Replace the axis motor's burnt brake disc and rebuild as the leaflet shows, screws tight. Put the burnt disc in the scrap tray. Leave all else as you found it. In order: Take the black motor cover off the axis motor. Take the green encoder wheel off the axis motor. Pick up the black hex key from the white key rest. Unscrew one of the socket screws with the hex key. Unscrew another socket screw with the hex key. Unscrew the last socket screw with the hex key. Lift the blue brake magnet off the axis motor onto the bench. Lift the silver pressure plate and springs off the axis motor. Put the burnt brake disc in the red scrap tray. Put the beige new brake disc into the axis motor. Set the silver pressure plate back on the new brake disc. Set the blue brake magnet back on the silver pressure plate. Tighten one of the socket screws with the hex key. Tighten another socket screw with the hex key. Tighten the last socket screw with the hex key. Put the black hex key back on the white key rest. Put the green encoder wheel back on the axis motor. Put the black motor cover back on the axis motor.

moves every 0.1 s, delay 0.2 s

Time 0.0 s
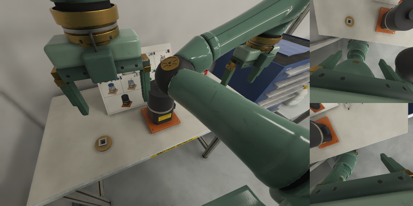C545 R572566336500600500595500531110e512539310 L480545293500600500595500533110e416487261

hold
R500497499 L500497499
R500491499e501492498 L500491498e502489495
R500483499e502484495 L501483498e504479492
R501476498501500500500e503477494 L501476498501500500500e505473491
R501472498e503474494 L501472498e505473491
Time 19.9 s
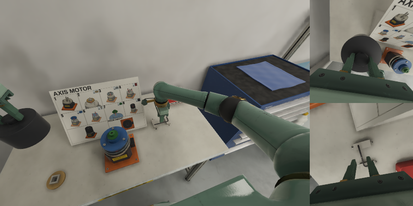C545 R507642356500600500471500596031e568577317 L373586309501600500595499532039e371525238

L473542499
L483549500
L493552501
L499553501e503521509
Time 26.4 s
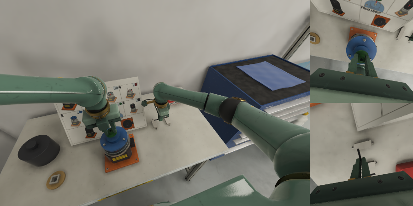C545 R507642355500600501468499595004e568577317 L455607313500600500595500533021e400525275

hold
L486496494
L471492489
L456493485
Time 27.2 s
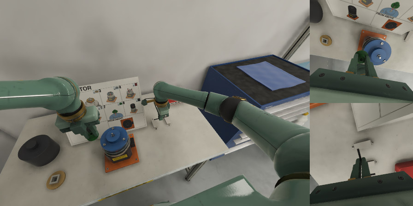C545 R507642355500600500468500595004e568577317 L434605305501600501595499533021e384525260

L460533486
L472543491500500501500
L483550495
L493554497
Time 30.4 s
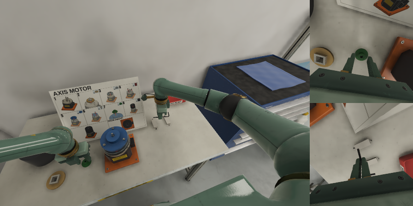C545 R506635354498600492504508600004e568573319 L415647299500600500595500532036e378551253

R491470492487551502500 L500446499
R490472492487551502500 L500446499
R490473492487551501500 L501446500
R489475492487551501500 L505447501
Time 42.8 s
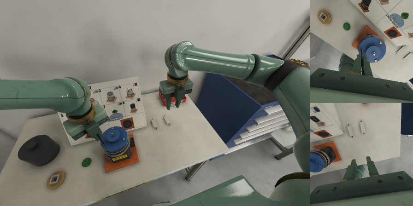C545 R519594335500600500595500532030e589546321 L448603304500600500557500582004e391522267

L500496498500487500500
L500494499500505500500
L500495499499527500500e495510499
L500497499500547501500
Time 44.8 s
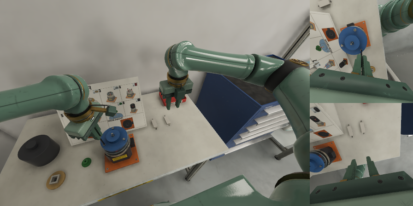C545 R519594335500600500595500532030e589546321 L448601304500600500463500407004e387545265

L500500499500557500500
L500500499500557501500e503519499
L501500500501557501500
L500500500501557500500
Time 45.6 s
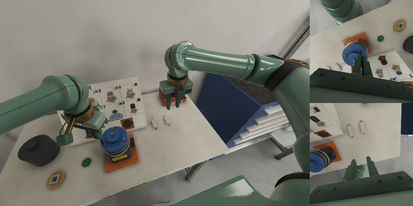C545 R519594335500600500595500532030e589546321 L448601304500600500406500534004e389557264

L500500499500529500500e503512498
L500500499500511500500
hold
hold
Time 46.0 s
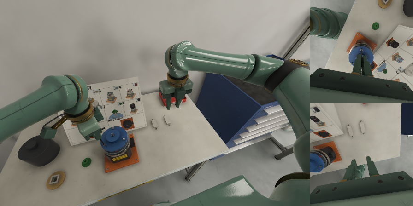C545 R519594335500600500595500532030e589546321 L448601304500600500440500580004e390563263

hold
L501501500
L501502501
L500503501
L500503500
hold
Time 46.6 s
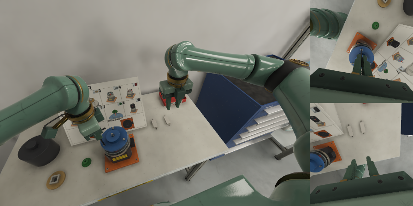C545 R519594335500600500595500532030e589546321 L448602304500600500440500580004e391563264

L500502500500493500500
L500501500500473500500
L500500500500454500500
L500500500500445499500
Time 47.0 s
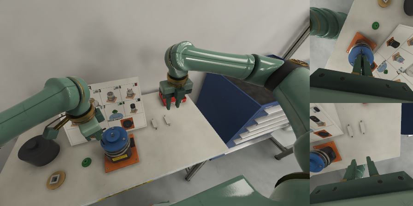C545 R519594335500600500595500532030e589546321 L448603304500600500433500575004e390562264

L500499500499443499500
L500500499499444499500e497486502
L500500499499444500500
L501500498500443500500
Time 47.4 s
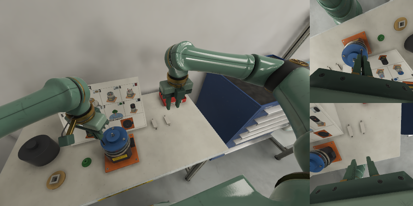C545 R519594335500600500595500532030e589546321 L448603304500600500400500506004e388555264

L501500498500444499500
L501500498499444499500
L501500499499443499500e499488501
L501500499499443499500
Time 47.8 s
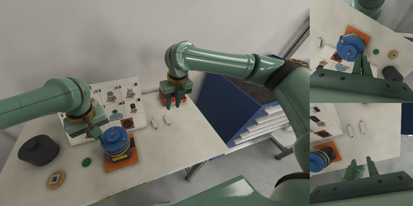C545 R519594335500600500595500532030e589546321 L447603304500600501427500432004e387548265

L501500499500443499500
L501500499500444499500
L501500500499444499500
L501500500499443499500
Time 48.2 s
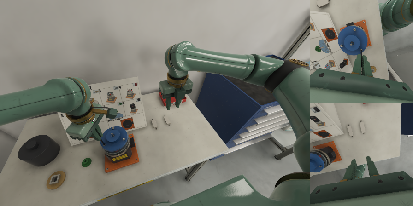C545 R519594335500600500595500532030e589547321 L447603304499600501500501400004e387543266

L501500500500443499500
L501500499501444499500
L500500499500444499500
L500500499499443499500e502488501
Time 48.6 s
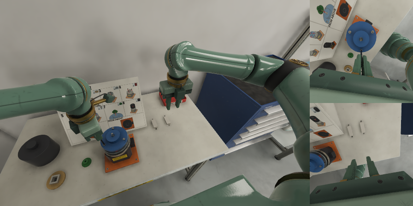C545 R519594335500600500595500532030e589546321 L448603304499600500566500425004e388538266

L500500499499443499500
L501500499500444499500
L501500499500443499500
L501500499499443499500
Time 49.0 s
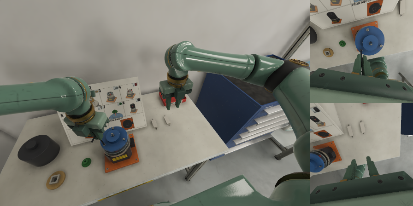C545 R519594335500600500595500532030e589546321 L448603304500600500600500496004e388532266

L501500499499443499500
L500500499499443499500
L500500499500450499500e505489501
L500498499500471500500
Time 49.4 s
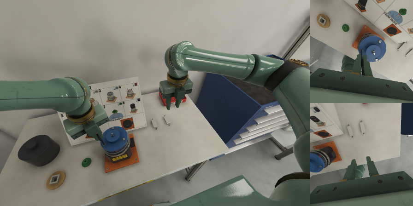C545 R519594335500600500595500532030e589546321 L448603304500600500563500578004e391523267

L500495499500490500500
L500494499499509500500
L500495499500532500500
L500498500500549500500
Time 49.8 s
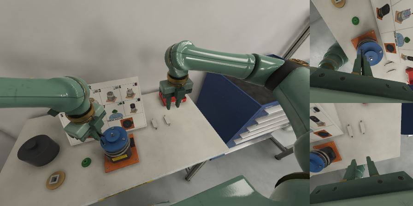C546 R519594335500600500595500532030e589546321 L448601304500600500532500595004e391521267

L500499500500556500500
L500499500500557501500
L500500500501557501500
L501500500501557500500
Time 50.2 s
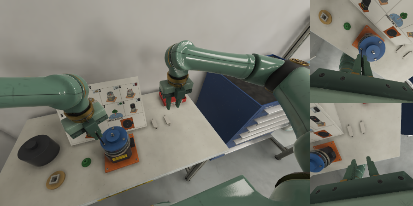C545 R519594335500600500595500532030e589546321 L448600304500600500585500553004e389526266

L500500500500556500500e495519498
L500500500500556501500
L500500500500556501500
L500500499500556501500
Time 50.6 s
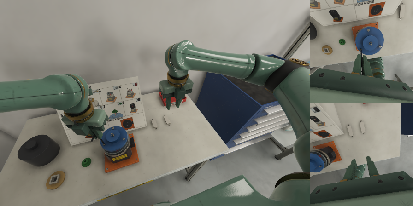C545 R519594335500600500595500532030e589546321 L448601304500600500597500474004e388534266

L500499499500556500500
L500499500501557500500
L500500500501557500500
L500500499500557501500e500518499
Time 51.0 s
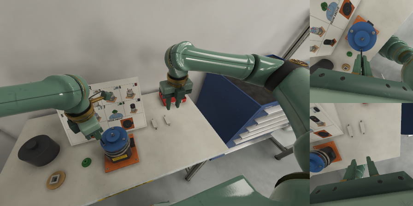C545 R519594335500600500595500532030e589546321 L448601304500600500547500412004e387540266

L500500499500557501500
L500500500501557501500
L500500500501556500500
L501499500500556500500
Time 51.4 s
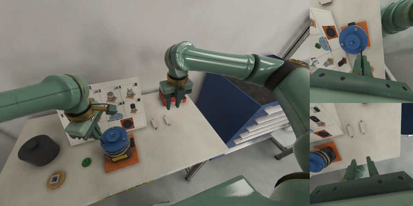C545 R519594335500600500595500532030e589546321 L448601304500600500468500405004e387547265

L500499500500556501500
L500500500501557501500e503519499
L500500499501557500500
L500500499500557500500
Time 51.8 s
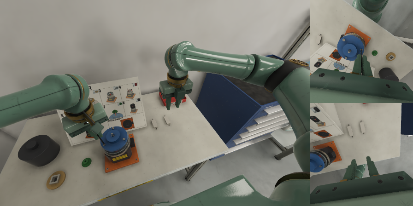C545 R519594335500600500595500532030e589547321 L447601304500600500409500458004e388553265

L500499500500556501500
L500500500500557501500
L500500500501557500500e506520497
L500500499501546500500
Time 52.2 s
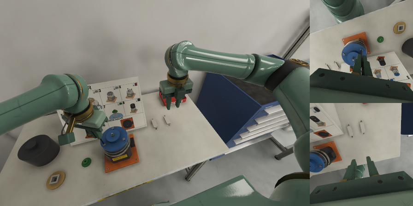C545 R519594335500600500595500532030e589546321 L448601304500600500404500529004e389558264

L500500499500525500500
hold
hold
hold
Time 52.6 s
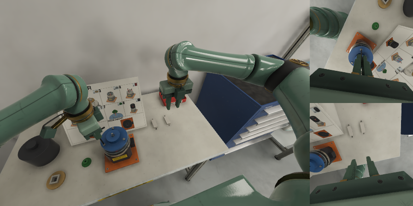C545 R519594335500600500595500532030e589546321 L448601304500600500439500579004e391564264

L500500500
L500502500
L501504500
L501504499
L500503499500490500500
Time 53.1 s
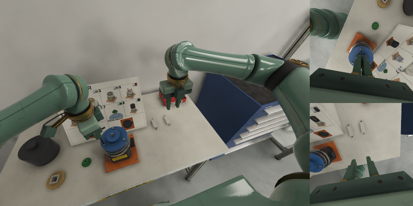C545 R519594335500600500595500532030e589546321 L448602304500600500439500580004e391565263

L500501500500469500500
L500500500500451500500e495487501
L500499499500444500500
L500499499500443500500
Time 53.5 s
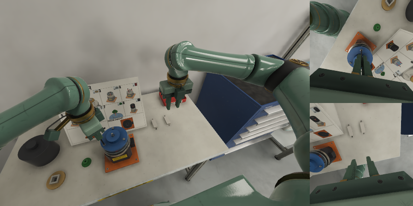C545 R519594335500600500595500532030e589546321 L448603304500600500420500559004e390562264

L500499499499444499500
L500499499499444499500e497486502
L501499499499444500500
L501499499500443500500
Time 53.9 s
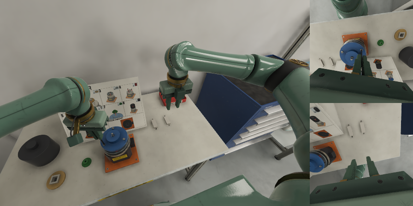C545 R519594335500600500595500532030e589547321 L447603304500600500402500482004e388555264

L501500499500443499500
L501500499500443499500
L501500499499443499500
L501500499499443499500e499488501
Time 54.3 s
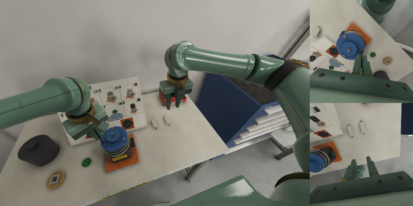C545 R519594335500600501595500532030e589546321 L447603304499600501446500416004e387548265

L501500499500444499500
L501500499500443499500
L501500499500443499500
L501500500499443499500
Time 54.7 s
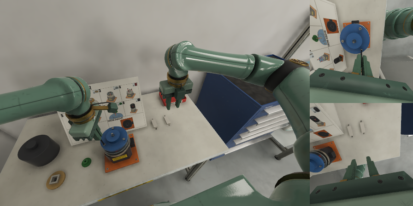C545 R519594335500600500595500532030e589546321 L447603304499600500515500401004e387544266

L501500500499444499500
L501500500500443499500
L501500499500444499500e502489501
L500500499500443499500
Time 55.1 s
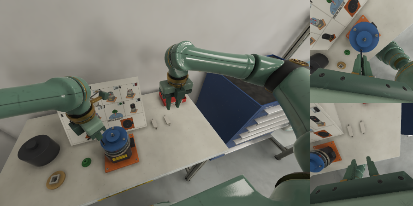C545 R519594335500600500595500532030e589546321 L448602304499600500582500443004e388537266

L500500499500443499500
L500500499500444499500
L501500499499443499500
L501500499499443499500
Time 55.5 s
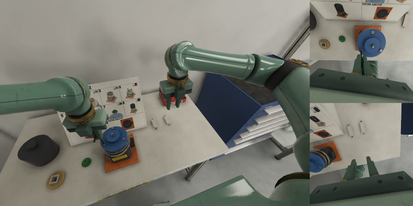C545 R519594335500600500595500532030e589546321 L448602304500600501595500531004e389530267

L501500499499443499500
L500499499500453499500
L500497499500475500500
L500494499
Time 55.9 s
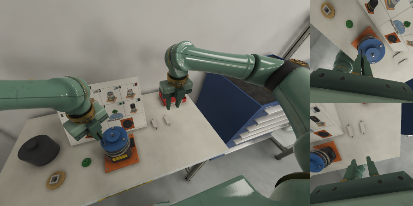C545 R519594335500600500595500532030e589546321 L448602304500600500543500590004e391523267

L500494499500513500500e498504499
L500496500500536500500e495511500
L500499500500552500500e496517500
L500499500500557501500
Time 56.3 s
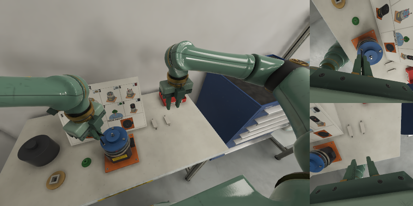C545 R519594335500600500595500532030e589546321 L448601304500600500543500590004e390524267

L500500500500556501500
L500500500500557501500
L500500500500557500500
L500500499501557500500
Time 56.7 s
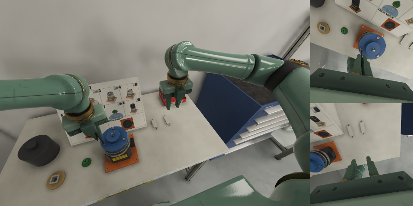C545 R519594335500600500595500532030e589546321 L448601304500600500595500531004e389530267

L500500499501556500500
L500499499500557501500e498518499
L500499500500557501500
L500500500500557501500
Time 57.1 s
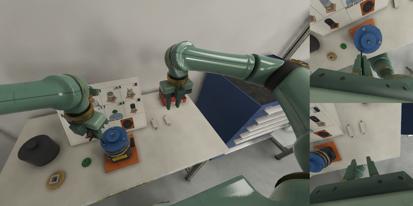C545 R519594335500600500595500532030e589546321 L448601304500600500588500452004e387537266

L500500500500556500500
L500500499501557500500
L500500499501557500500
L500500500501557501500
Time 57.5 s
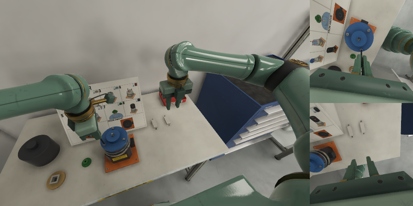C545 R519594335500600500595500532030e589547321 L448601304500600499525499403004e387544265

L500499500500557501500e501517499
L500499500500557501500
L500500500500556500500
L500500500501556500500
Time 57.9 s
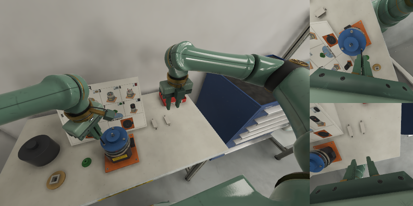C545 R519594335500600500595500532030e589546321 L448601304500600500446500416004e388550265

L500500499501556500500
L500500499501557501500e504519498
L500500500501557501500
L500500500500557501500
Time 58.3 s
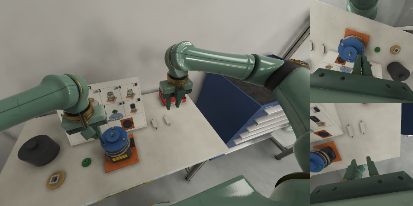C545 R519594335500600500595500532030e589546321 L448601304500600500402500482004e389557264

L500499500500557501500
L500499500500557500500e507519498
L500500499500542500500
L500500499500520500500
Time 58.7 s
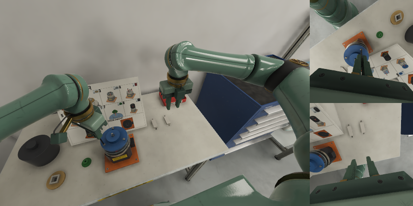C545 R519594335500600500595500532030e589546321 L448601304500600500420500560004e391564264

L501500500501505500500
hold
L500500499500500500500
hold
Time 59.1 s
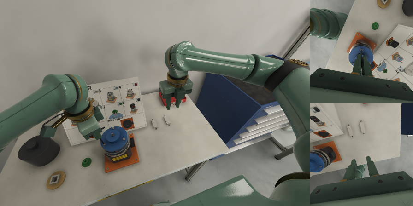C545 R519594335500600500595500532030e589547321 L448601304500600500440500580004e392566263

hold
L500501500
L500502500
L500503499
L500503499
